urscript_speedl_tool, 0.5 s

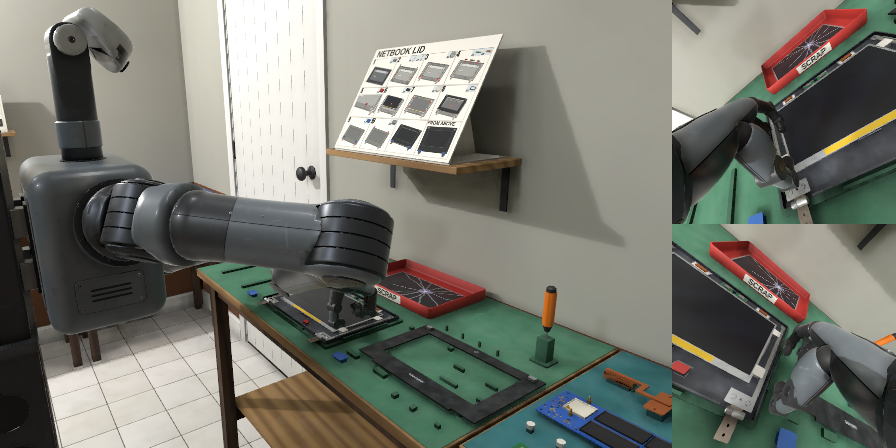R 30 468 961, 3 100 3, 85 -4 53, 25, tips 17 17 108, 26 74 109, 6 43 72, -13 40 64. L -117 470 1173, 2 100 1, -79 3 -61, 24, tips 18 -19 108, 26 -73 110, 6 -44 71, -13 -40 64. Base. Camera 502, 0 25 97, 100 2 0

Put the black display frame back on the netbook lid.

speedl(in_tool([-0.152, 0.038, -0.003, 0.05, 0.05, -0.68]), a=5) # right
rq_move(193) # right
set_thumb([0.000, 0.000, 0.000]) # right
set_index([0.000, 0.000, 0.000]) # right
set_middle([0.000, 0.000, 0.003]) # right
set_ring([0.001, 0.001, 0.002]) # right
speedl(in_tool([0.155, -0.025, -0.001, -0.04, 0.06, 0.69]), a=5) # left
rq_move(192) # left
set_thumb([0.000, 0.000, 0.000]) # left
set_index([0.000, 0.000, -0.002]) # left
set_middle([0.000, -0.001, 0.002]) # left
set_ring([0.000, -0.001, 0.002]) # left
set_base([0.000, 0.000, 0.000])
